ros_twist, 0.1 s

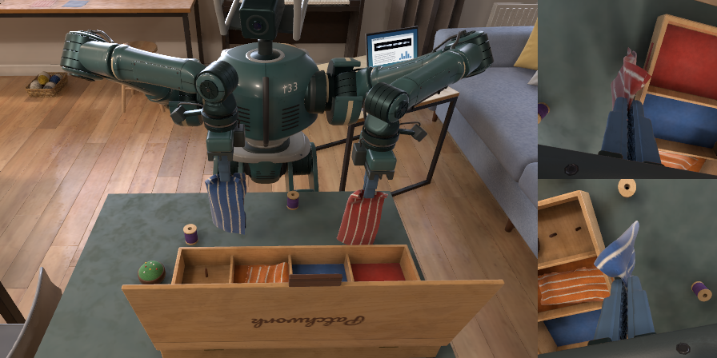R 384 -88 227, 0 0 -100, -100 0 0, 4. L 402 217 193, 0 0 -100, 100 0 0, 3. Base. Camera 1060 -9 746, -79 1 -62, 2 100 0

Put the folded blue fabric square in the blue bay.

right_twist: {linear: {x: 0.009, y: 0.061, z: -0.016}, angular: {x: 0.00, y: 0.00, z: 0.00}}
right_gripper: {position: 0.001}
left_twist: {linear: {x: 0.014, y: 0.063, z: -0.012}, angular: {x: 0.00, y: 0.00, z: 0.00}}
left_gripper: {position: 0.000}
cmd_vel: {linear: {x: 0.000, y: 0.000}, angular: {z: 0.00}}
